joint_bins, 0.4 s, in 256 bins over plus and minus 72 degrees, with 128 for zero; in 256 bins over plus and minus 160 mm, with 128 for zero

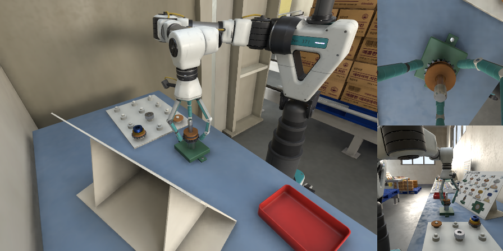R joints 105 51 -92 125 97 -91 -91, 507 -171 75, 0 0 -100, -97 25 0, 66, tips 0 -39 200, 34 20 199, -34 20 199. Torso joints 280. Base. Camera 886 230 490, -56 -60 -57, -71 71 -6

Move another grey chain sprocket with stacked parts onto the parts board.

128 128 128 128 128 128 128 87 128 132 128 125 125 128 131 125 128 128 128 128 128
